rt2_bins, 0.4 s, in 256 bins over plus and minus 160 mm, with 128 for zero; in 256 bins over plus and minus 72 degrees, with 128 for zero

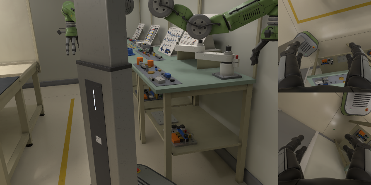R 349 -517 985, 0 0 -100, -8 100 0, 110, tips 19 -63 147, 18 62 147, -18 63 147, -18 -63 147. L 21 536 991, 0 0 -100, 68 73 0, 126, tips 18 74 147, 18 -74 147, -18 -74 147, -18 74 147. Base. Camera -690 -907 1196, 62 72 -30, 75 -66 -4

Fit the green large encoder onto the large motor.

0 128 127 128 128 128 128 33 128 128 128 128 128 128 128 128 128 128 128 128 128 127 128 128 128 128 0 128 128 128 128 128 128 128 128 128 128 128 128 135 53 136
